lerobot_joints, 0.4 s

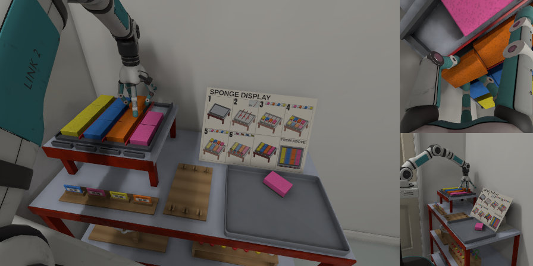R joints -22 51 67 0 62 -77, 686 259 204, 0 0 -100, -16 99 0, 48, tips 0 -33 147, 109 -36 133, 18 25 147, -18 25 147, -108 -35 133. Torso joints 759. Base. Camera 99 -156 596, 76 20 -62, 29 -96 5
{"j1.pos": -22.5, "j2.pos": 51.4, "j3.pos": 67.0, "j4.pos": -0.2, "j5.pos": 61.5, "j6.pos": -76.7, "grip.pos": 30, "thumb_x.pos": 0.0, "thumb_y.pos": -33.3, "thumb_z.pos": 146.7, "index_x.pos": 109.0, "index_y.pos": -35.6, "index_z.pos": 132.7, "middle_x.pos": 18.1, "middle_y.pos": 25.1, "middle_z.pos": 146.9, "ring_x.pos": -18.4, "ring_y.pos": 25.2, "ring_z.pos": 146.9, "little_x.pos": -108.2, "little_y.pos": -35.1, "little_z.pos": 133.5, "t1.pos": 758.6, "forward.pos": 0.0, "left.pos": 0.0, "turn_left.pos": 0.0}

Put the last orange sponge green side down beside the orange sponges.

{"j1.pos": -22.5, "j2.pos": 51.9, "j3.pos": 67.3, "j4.pos": -0.2, "j5.pos": 60.7, "j6.pos": -76.8, "grip.pos": 29, "thumb_x.pos": 0.0, "thumb_y.pos": -32.5, "thumb_z.pos": 146.4, "index_x.pos": 110.9, "index_y.pos": -36.6, "index_z.pos": 131.0, "middle_x.pos": 17.4, "middle_y.pos": 24.4, "middle_z.pos": 146.6, "ring_x.pos": -18.9, "ring_y.pos": 25.1, "ring_z.pos": 146.3, "little_x.pos": -111.0, "little_y.pos": -35.9, "little_z.pos": 130.8, "t1.pos": 758.6, "forward.pos": 0.1, "left.pos": 0.1, "turn_left.pos": 0.0}
